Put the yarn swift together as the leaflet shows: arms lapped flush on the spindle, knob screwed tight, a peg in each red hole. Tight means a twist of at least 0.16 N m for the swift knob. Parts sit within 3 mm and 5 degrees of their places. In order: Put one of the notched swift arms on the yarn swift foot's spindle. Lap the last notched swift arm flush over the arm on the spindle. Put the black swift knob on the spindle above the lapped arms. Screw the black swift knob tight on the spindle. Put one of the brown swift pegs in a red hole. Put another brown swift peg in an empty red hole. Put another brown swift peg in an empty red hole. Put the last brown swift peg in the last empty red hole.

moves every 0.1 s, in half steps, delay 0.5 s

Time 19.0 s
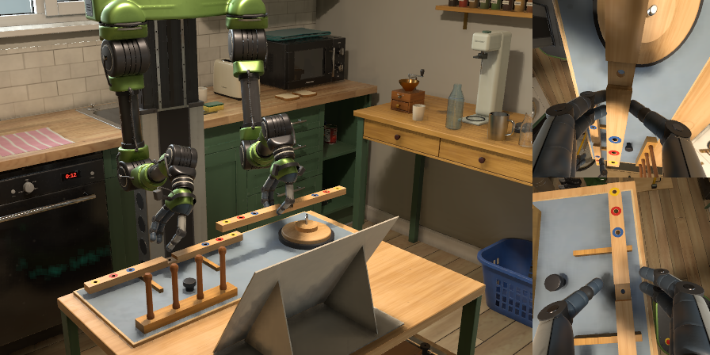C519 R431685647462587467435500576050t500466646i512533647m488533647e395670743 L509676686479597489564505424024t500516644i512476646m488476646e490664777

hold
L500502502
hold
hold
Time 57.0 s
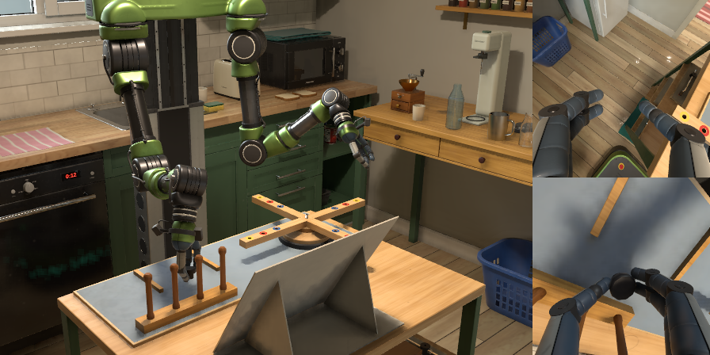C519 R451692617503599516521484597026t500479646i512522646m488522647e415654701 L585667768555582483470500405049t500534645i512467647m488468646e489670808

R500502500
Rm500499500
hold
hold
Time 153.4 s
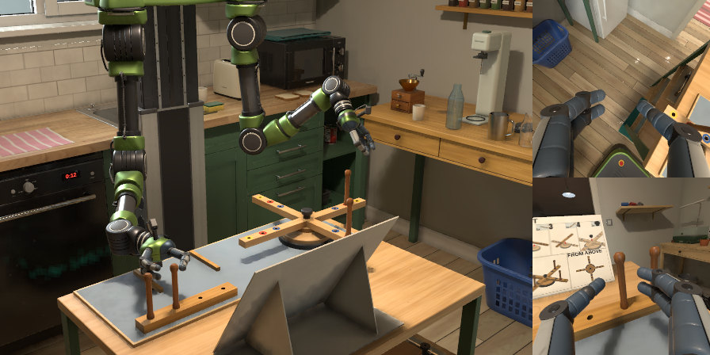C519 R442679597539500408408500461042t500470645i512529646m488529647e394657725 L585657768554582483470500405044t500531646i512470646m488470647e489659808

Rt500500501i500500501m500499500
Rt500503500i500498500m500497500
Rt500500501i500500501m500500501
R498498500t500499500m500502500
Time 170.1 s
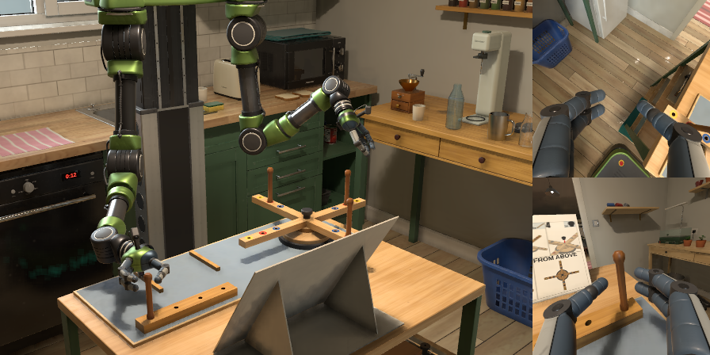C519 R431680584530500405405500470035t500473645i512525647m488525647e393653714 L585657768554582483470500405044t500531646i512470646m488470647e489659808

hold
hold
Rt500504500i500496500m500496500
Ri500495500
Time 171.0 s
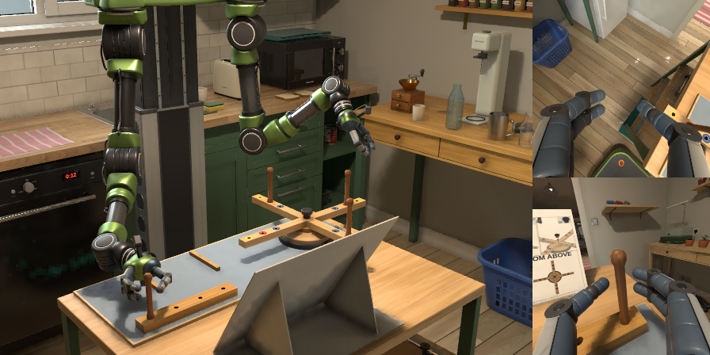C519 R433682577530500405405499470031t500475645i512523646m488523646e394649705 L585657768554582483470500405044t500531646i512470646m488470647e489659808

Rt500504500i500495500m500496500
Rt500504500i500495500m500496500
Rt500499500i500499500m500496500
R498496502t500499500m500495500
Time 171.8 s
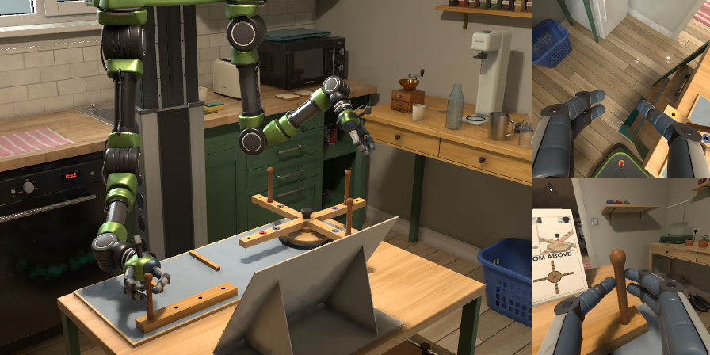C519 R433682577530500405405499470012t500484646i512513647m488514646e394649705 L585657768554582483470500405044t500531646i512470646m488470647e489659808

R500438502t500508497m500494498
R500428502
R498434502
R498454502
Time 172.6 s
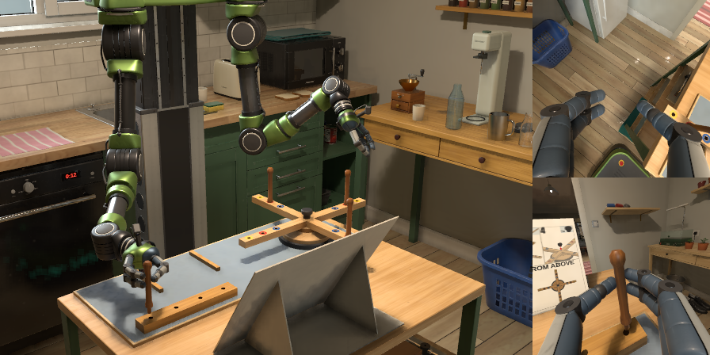C519 R433672577530500405405499470009t500486645i512512647m488512646e394651709 L585657768554582483470500405044t500531646i512470646m488470647e489659808

R508492514500498498500
R519486530500496498500
R537474557500490498500
R551466579500486500500
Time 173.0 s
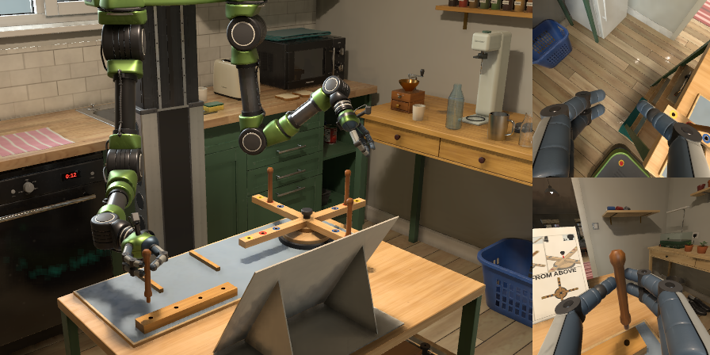C519 R433667577530500405405499470009t500486645i512512647m488512646e394652710 L585657768554582483470500405044t500531646i512470646m488470647e489659808

R562462597500480500500
R568464607500478500500
R572474611498474498500
R574484613498472498500
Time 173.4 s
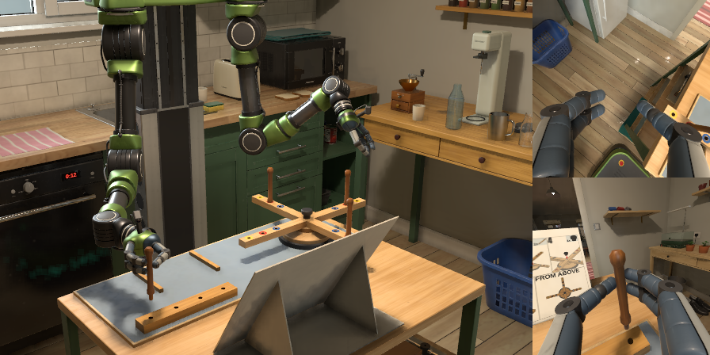C519 R434666579532500405405500468009t500486645i512512647m488512646e394652711 L585657768554582483470500405044t500531646i512470646m488470647e489659808

R576492613498472498500
R576496613500472498500
R574498615500470498500
R574498615500470498500
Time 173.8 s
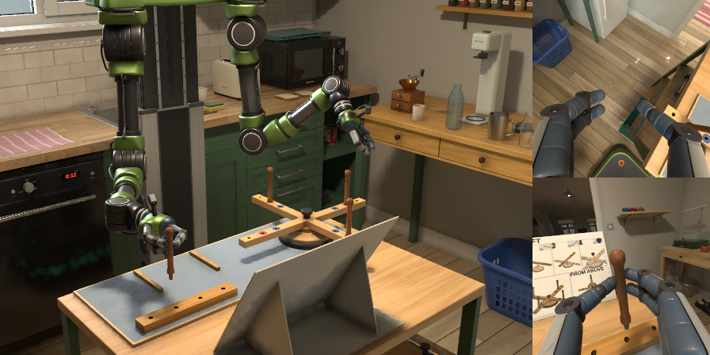C519 R445660595541501409409500459009t500486645i512512647m488512646e395656723 L585657768554582483470500405044t500531646i512470646m488470647e489659808

R574498615498470498500
R576498613498470498500
R576498613498470498500
R576498613500470498500
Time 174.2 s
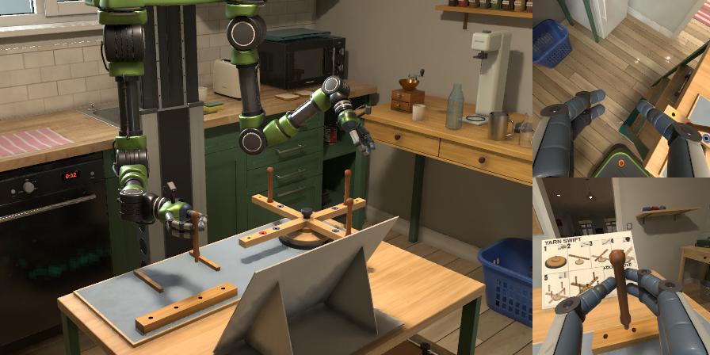C519 R458659614555500416416501445009t500486645i512512647m488512646e394658734 L585657768554582483470500405044t500531646i512470646m488470647e489659808

R574500615500470498500
R574498613500470498500
R570502609500474500500
R568500601500478500500
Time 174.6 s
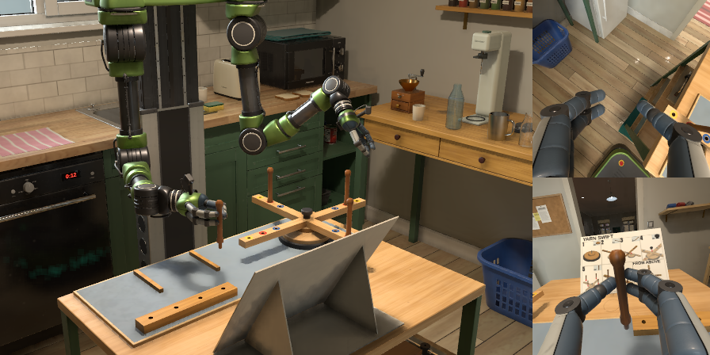C519 R471659633568499427427501432009t500486645i512512647m488512646e393659743 L585657768554582483470500405044t500531646i512470646m488470647e489659808

R558506589500484500500
R547508575
R535514557
R523518540
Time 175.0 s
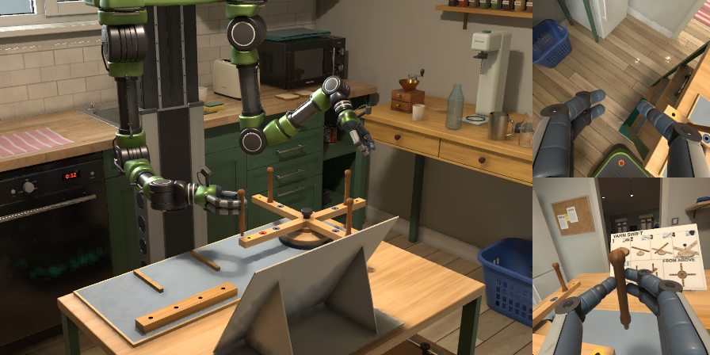C519 R484659651579499439439502421009t500486645i512512647m488512646e391659749 L585657768554582483470500405044t500531646i512470646m488470647e489659808

R512520524
R506518512
R502514506500498500500
R500510502
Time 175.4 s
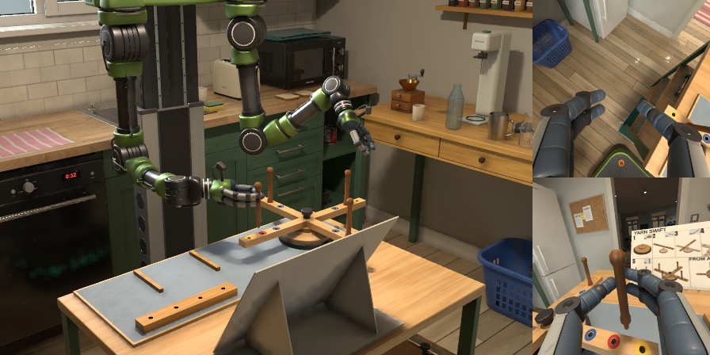C519 R494660666584499445445502416009t500486645i512512647m488512646e388659752 L585657768554582483470500405044t500531646i512470646m488470647e489659808

hold
R498502500
hold
hold
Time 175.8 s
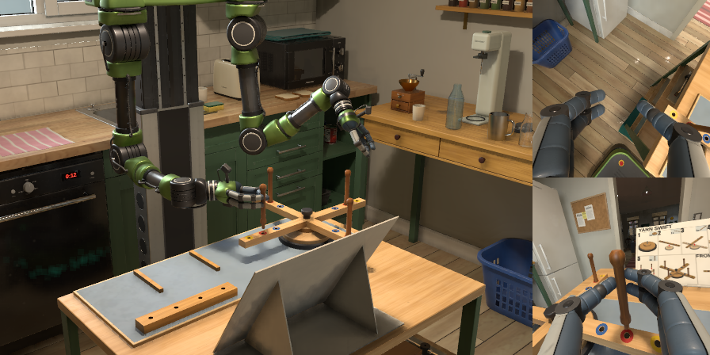C519 R497663670584499446446502416009t500486645i512512647m488512646e387659753 L585657768554582483470500405044t500531646i512470646m488470647e489659808

hold
hold
Rt500507498i500491497m500493497
hold
hold
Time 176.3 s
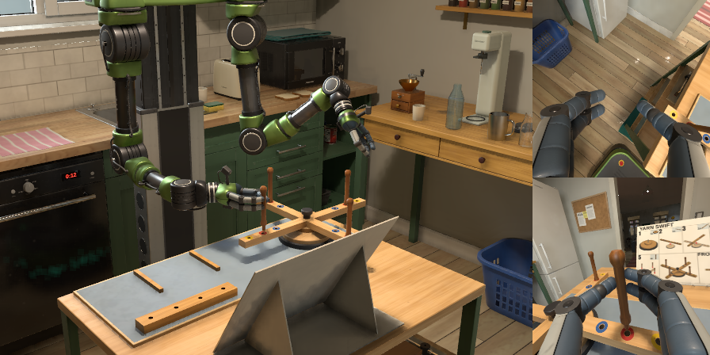C519 R497664670584499446446502416009t500486645i512512647m488512646e387659753 L585657768554582483470500405044t500531646i512470646m488470647e489659808

R496500502
R494502504
hold
R494504504
hold
R496504502
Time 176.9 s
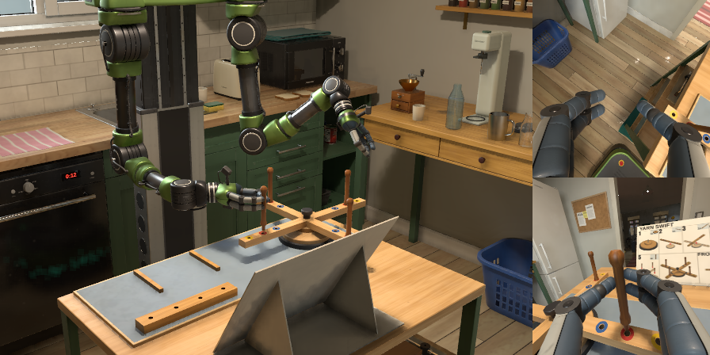C519 R497664670584499446446502416009t500485646i512511647m488512646e387659753 L585657768554582483470500405044t500531646i512470646m488470647e489659808

hold
hold
hold
hold
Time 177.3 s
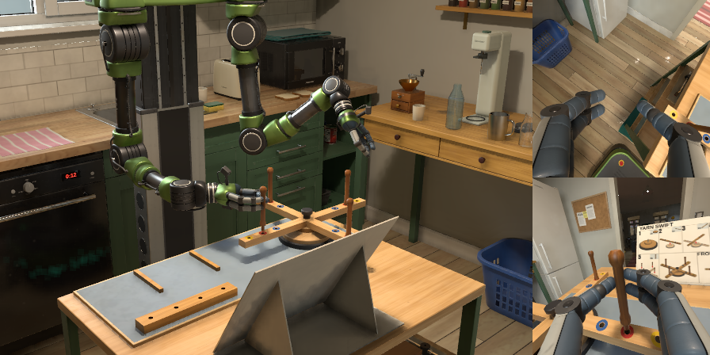C519 R496665670584499446446502416009t500485646i512511647m488512646e387659753 L585657768554582483470500405044t500531646i512470646m488470647e489659808

hold
R500502500
R502504500
R502506500t500508497i500493497m500495498
R500508500
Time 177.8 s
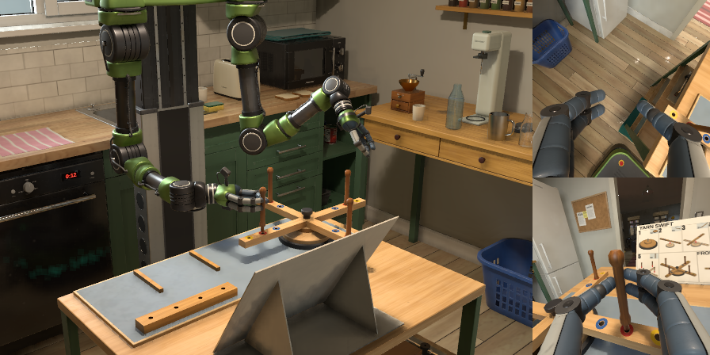C519 R496665670584499446446502416009t500485646i512511647m488512646e387659754 L585657768554582483470500405044t500531646i512470646m488470647e489659808

R498510500
R498510500
hold
hold
R498500502
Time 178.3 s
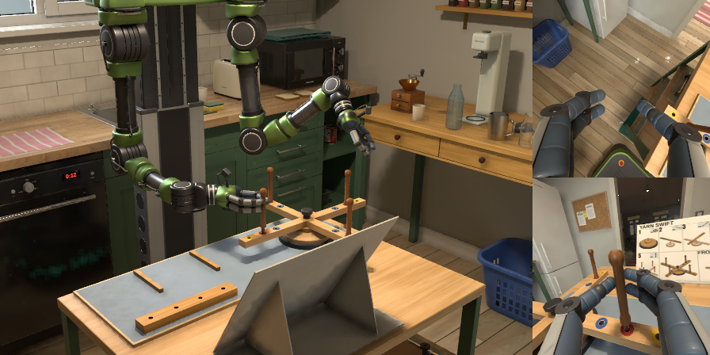C519 R497666670584499446446502416009t500485646i512511647m488512646e387659753 L585657768554582483470500405044t500531646i512470646m488470647e489659808

hold
hold
R496504502500500498500
R496508500
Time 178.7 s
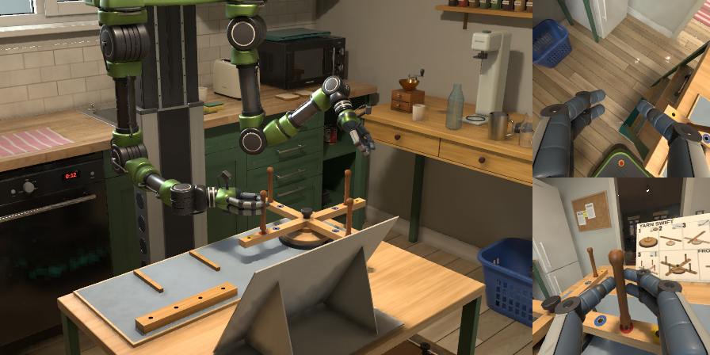C519 R497668670584499446446502416009t500485645i512511646m488512646e387659753 L585657768554582483470500405044t500531646i512470646m488470647e489659808

R496512500
R498512498498500498500
R500512498
R502510496500500498500
hold
R500502500
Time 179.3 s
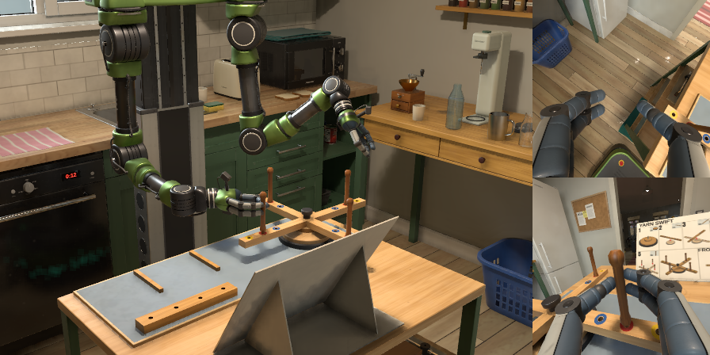C519 R496669670584498446446502416009t500485645i512511646m488512646e387659753 L585657768554582483470500405044t500531646i512470646m488470647e489659808

hold
hold
hold
hold
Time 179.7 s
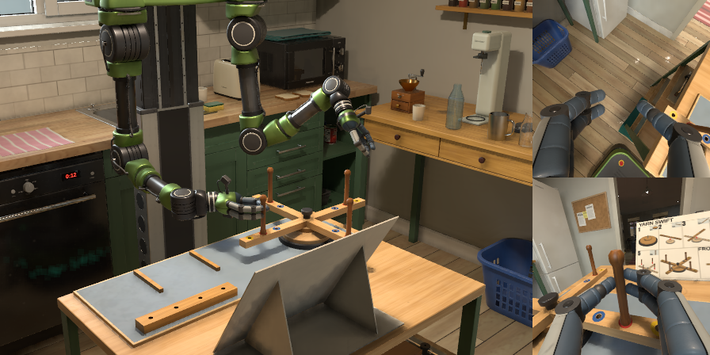C519 R497671670584497446446502416009t500485645i512511646m488512646e388659752 L585657768554582483470500405044t500531646i512470646m488470647e489659808

R498500500
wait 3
Rt500504498i500496498m500498499
R496498502t500501500i500499500m500499500
Rt500498500i500501500m500501500
R496496502t500497500i500503500m500503500
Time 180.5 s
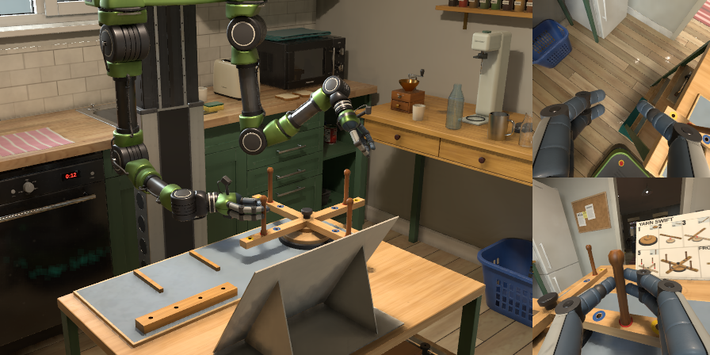C519 R497671670584497446446503416009t500485645i512511646m488512646e388659752 L585657768554582483470500405044t500531646i512470646m488470647e489659808

R492496504t500496500i500504500m500504500
R484492508t500493500i500510500m500508500
R468490519t500487500i500516500m500515501
R450482527
R434474525m500509500
R424462515i500504500
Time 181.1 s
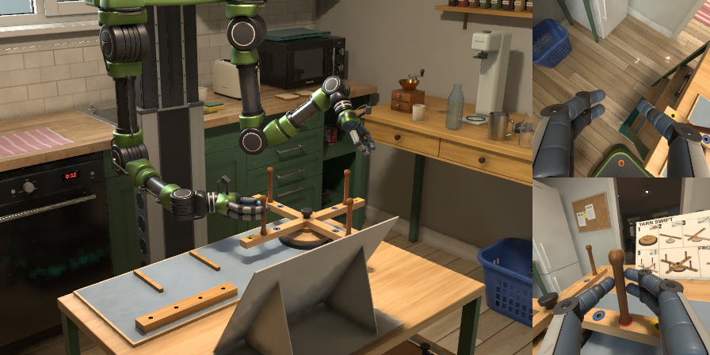C519 R497671670584497446446503416014t500482646i512513647m488514646e388659752 L585657768554582483470500405044t500531646i512470646m488470647e489659808

R422450495
R422442477
R425438463
R431440459
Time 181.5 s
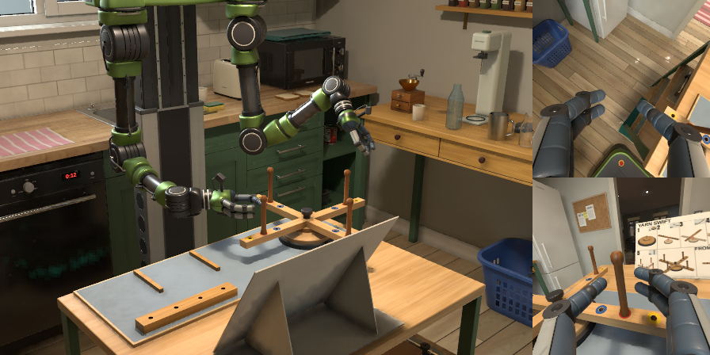C519 R491669673584497446446503416040t500470646i512527647m488527647e385659756 L585657768554582483470500405044t500531646i512470646m488470647e489659808

R445450467
R460464477
R476480488
hold
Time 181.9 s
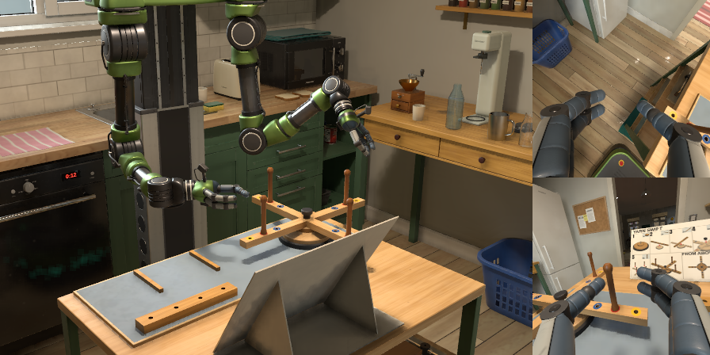C519 R479661672585497447447503415044t500469646i512530647m488530646e383658763 L585657768554582483470500405044t500531646i512470646m488470647e489659808

hold
hold
hold
hold
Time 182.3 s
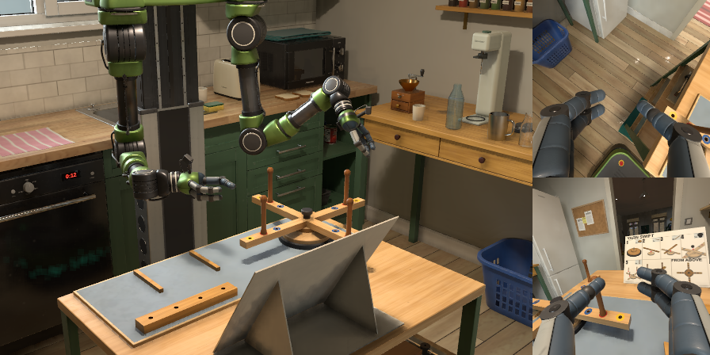C519 R470654666585498447447503415044t500469646i512530647m488530646e386658763 L585657768554582483470500405044t500531646i512470646m488470647e489659808

hold
hold
hold
hold
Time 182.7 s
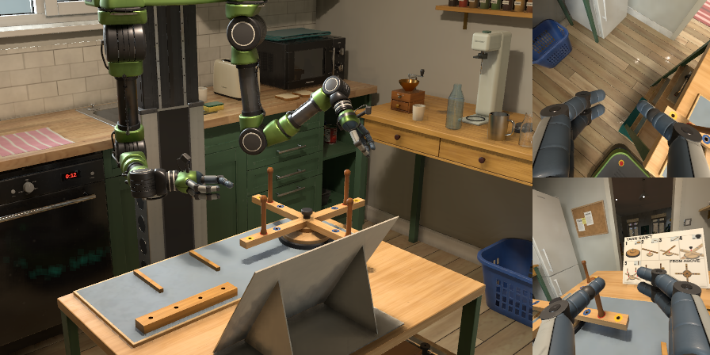C519 R469653666584497446447503416044t500469646i512530647m488530646e387658763 L585657768554582483470500405044t500531646i512470646m488470647e489659808

hold
hold
hold
hold
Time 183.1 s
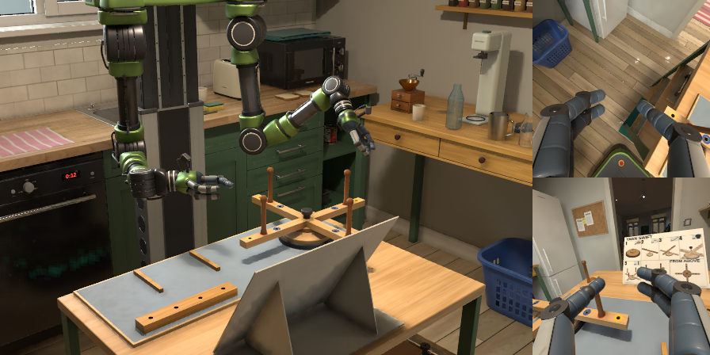C519 R469653666584497446446503416044t500469646i512530647m488530646e387658763 L585657768554582483470500405044t500531646i512470646m488470647e489659808

done
